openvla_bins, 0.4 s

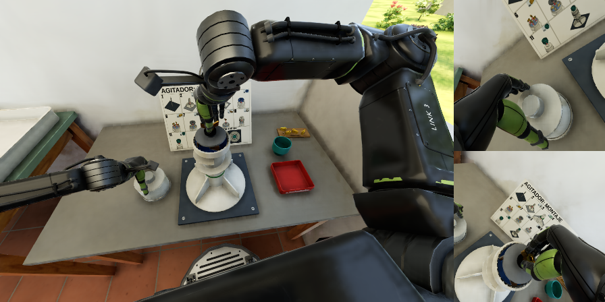R -50 -66 398, 0 64 77, -33 -72 61, 11, tips 15 38 124, 21 62 125, 4 66 125, -12 59 122, -28 61 110. L -300 100 568, 0 64 76, 25 74 -62, 96, tips 15 12 123, 21 -101 126, 4 -106 126, -13 -107 121, -27 -101 104. Camera 581, 0 -64 -77

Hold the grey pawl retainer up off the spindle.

129 117 117 128 128 128 0 128 127 128 129 129 129 128 127 128 128 127 127 128 128 128 129 122 121 128 128 128 255 128 128 128 128 128 128 128 128 128 128 128 128 128 128 128
